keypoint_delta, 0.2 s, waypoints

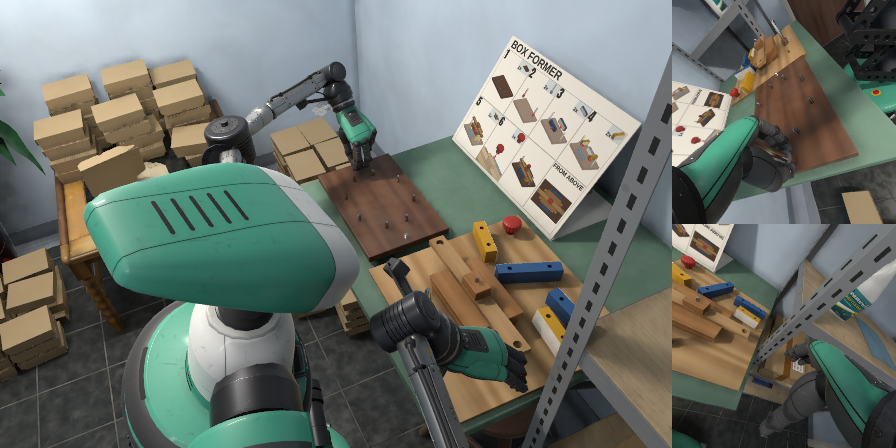R 137 737 409, 0 100 0, 98 0 20, 96, tips 15 -12 123, 21 106 124, 4 106 125, -13 107 122, -28 104 102. L -21 899 1113, 0 100 0, -57 0 82, 16, tips 16 -32 123, 23 -62 124, 6 -64 125, -10 -43 56, -22 -41 51. Base. Camera 1743, -6 71 70, 100 8 0

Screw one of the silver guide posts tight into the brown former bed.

R500500500i500500500r500500500 L502501501508499489490499509t500501500i500500499m500500499r500500500l501500500 B500500500
